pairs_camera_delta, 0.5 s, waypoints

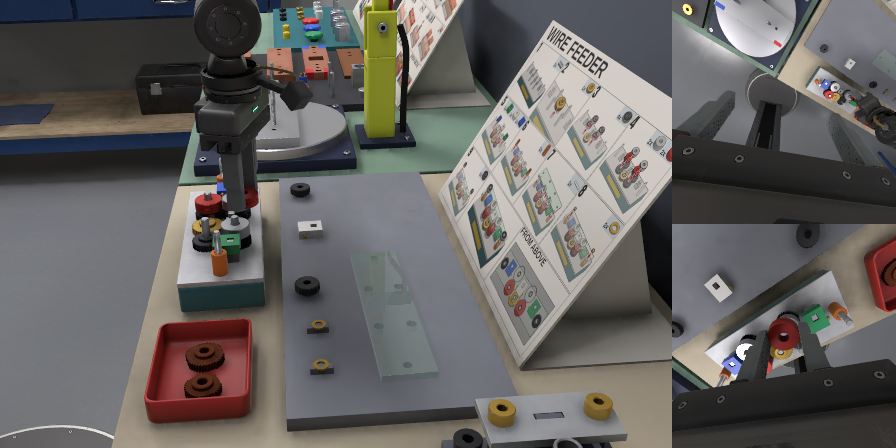R -114 -40 906, 2 88 47, -23 46 -86, 35. L -174 -470 1016, 2 88 47, 38 43 -82, 110. Camera 504, -2 -88 -47

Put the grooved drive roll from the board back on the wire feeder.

R: position x=-49 y=+10 z=+1 rotation rx=-0.1 ry=-0.1 rz=+0.1 grip=-5 | L: position x=+0 y=+0 z=+0
